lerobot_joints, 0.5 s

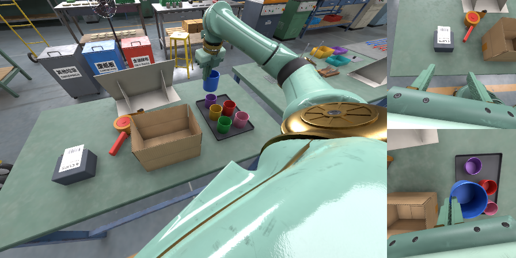R joints 64 68 -39 98 120 -129 78, 488 -454 1047, 17 -4 -98, -18 -98 1, 3. L joints 55 75 -32 134 109 -90 46, 433 266 1085, 47 -33 -82, -57 -82 0, 70. Torso joints 329. Base. Head -42 52. Camera 125 -50 1358, 46 -41 -79, -67 -74 0
{"right_j1.pos": 64.1, "right_j2.pos": 67.7, "right_j3.pos": -39.0, "right_j4.pos": 97.6, "right_j5.pos": 120.2, "right_j6.pos": -128.7, "right_j7.pos": 77.6, "right_grip.pos": 3, "left_j1.pos": 54.7, "left_j2.pos": 74.9, "left_j3.pos": -32.3, "left_j4.pos": 134.1, "left_j5.pos": 109.0, "left_j6.pos": -90.1, "left_j7.pos": 45.9, "left_grip.pos": 64, "t1.pos": 329.3, "forward.pos": 0.0, "left.pos": 0.0, "turn_left.pos": 0.0, "pan.pos": -42.2, "tilt.pos": 51.9}

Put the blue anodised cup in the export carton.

{"right_j1.pos": 78.7, "right_j2.pos": 59.5, "right_j3.pos": -55.5, "right_j4.pos": 110.6, "right_j5.pos": 128.0, "right_j6.pos": -134.9, "right_j7.pos": 113.5, "right_grip.pos": 0, "left_j1.pos": 54.6, "left_j2.pos": 75.0, "left_j3.pos": -32.2, "left_j4.pos": 134.1, "left_j5.pos": 109.1, "left_j6.pos": -90.0, "left_j7.pos": 45.8, "left_grip.pos": 64, "t1.pos": 329.3, "forward.pos": 0.0, "left.pos": 0.0, "turn_left.pos": 0.0, "pan.pos": -42.0, "tilt.pos": 51.9}
